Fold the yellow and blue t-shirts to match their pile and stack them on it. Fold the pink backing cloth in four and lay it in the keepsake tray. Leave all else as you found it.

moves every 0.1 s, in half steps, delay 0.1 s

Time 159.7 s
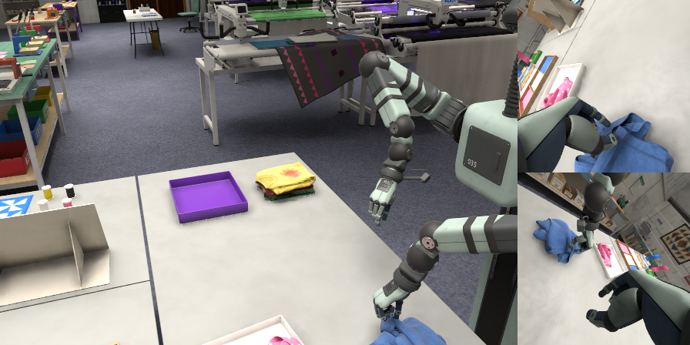C526 R584671522495600499436496423015t513520604i513559605m506536562r492534555e589576589 L579706463524597499597476497007t513475605i513447605m505463562r492466556e635617423

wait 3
Lt500499500i500501500
hold
Lt500498500
L504498501t500494499i500505499m500500499r500500499
Lt500498500i500502500m499500500r499500500
L504498499t500499500i500501500m499500500r499500500
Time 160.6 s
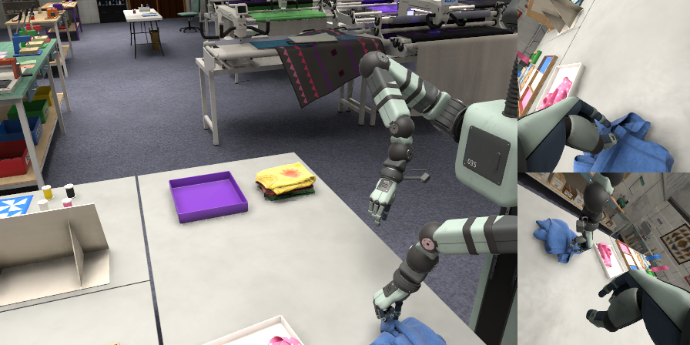C526 R584671522495600499436496423015t513520604i513559605m506536562r492534555e589576589 L579706463524597499597476497004t513473605i513448605m505464562r492466555e635617423

Lt500495498i501505498m500500499r500500499
Lt501488496i502511496m501500497r501500497
Lt501487495i502513495
Lt501490497m500500497r500500498
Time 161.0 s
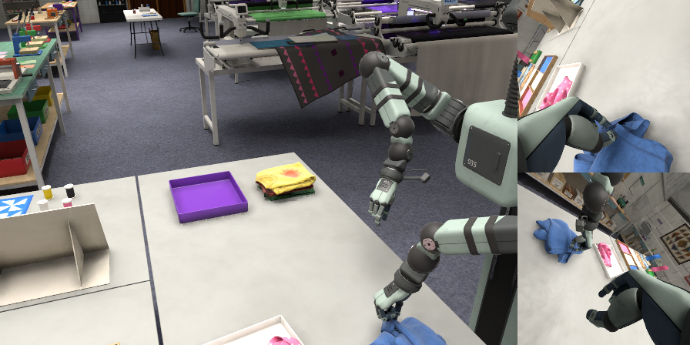C526 R584671522495600499436496423015t513520604i513559605m506536562r492534555e589576589 L579706462524597499597476497000t513467603i514454604m505463561r491466554e635617423

Lm500500497r500500498
L504500501i502508497r500500498
Li502509497m500500497r500500498
L506498502r500500498
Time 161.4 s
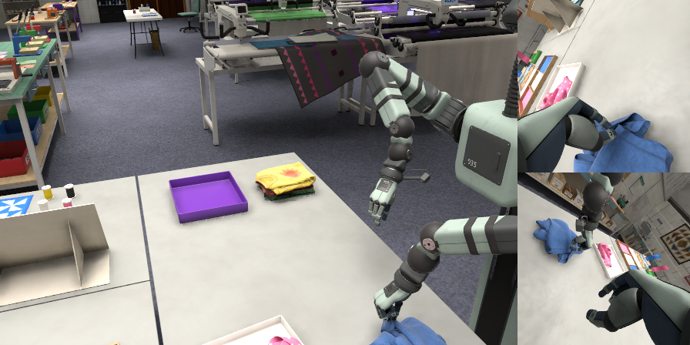C526 R584671522495600499436496423015t513520604i513559605m506536562r492534555e589576589 L579706462524597499597476497000t513467603i514454604m506463557r492466551e635617423

Lt500490496i501510496m500500498r500500498
Li501510496m500500498r500499498
hold
Lm500499498r500499499
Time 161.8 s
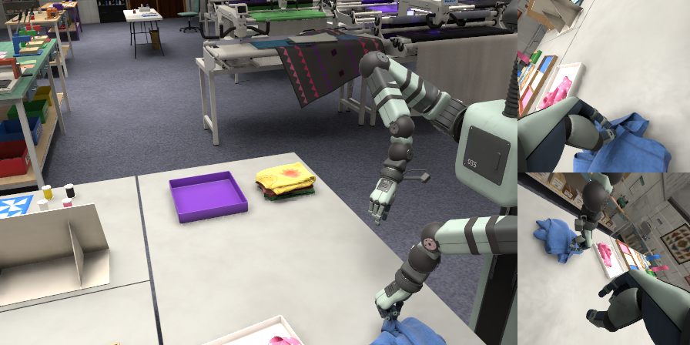C526 R584671522495600499436496423015t513520604i513559605m506536562r492534555e589576589 L580706462524597499597476497000t514467603i515455604m506463554r492465548e635617423

Lr500499499
hold
Lr500499499
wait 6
L501492502
L499484504
L499480504
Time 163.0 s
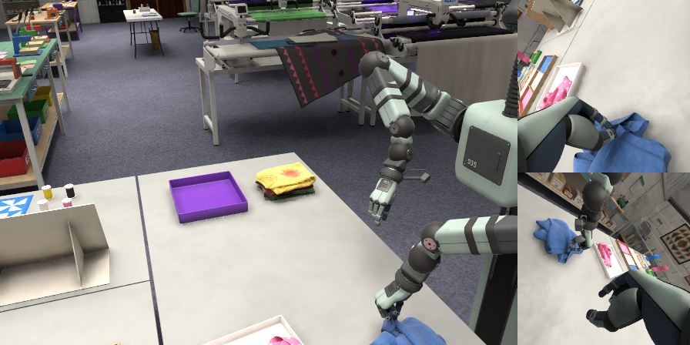C526 R584671522495600499436496423015t513520604i513559605m506536562r492534555e589576589 L580705462524597499597476497000t514467603i515455604m506462553r492464547e635616423

L501482502
L501482502
L501480504
L500480506
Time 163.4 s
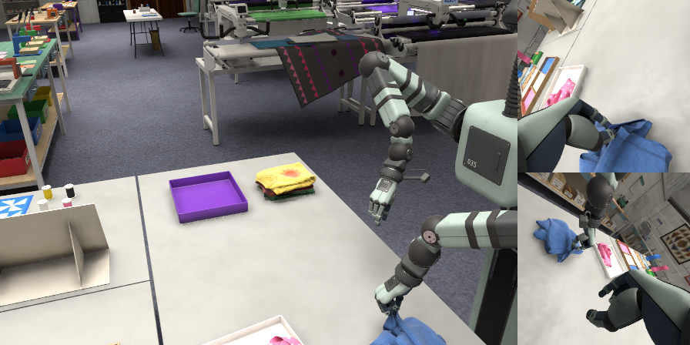C526 R584671522495600499436496423015t513520604i513559605m506536562r492534555e589576589 L579701463524597499597476497000t514467603i515455604m506462553r492464547e635614423

L500482506e498498501
L501488504
hold
hold
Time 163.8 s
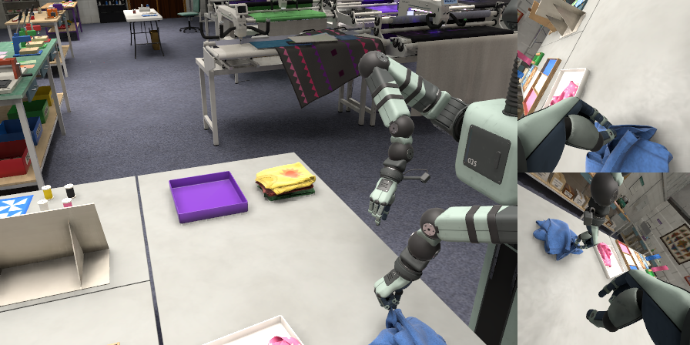C526 R584671522495600499436496423015t513520604i513559605m506536562r492534555e588575589 L579698464524597499597476497000t514467603i515455604m506462553r492464547e635613423

hold
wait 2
R493498508498498499500 L501472502501502504500
R485498516498494501500 L499446504501502509500
R481498521498494501500 L498436506501504511500
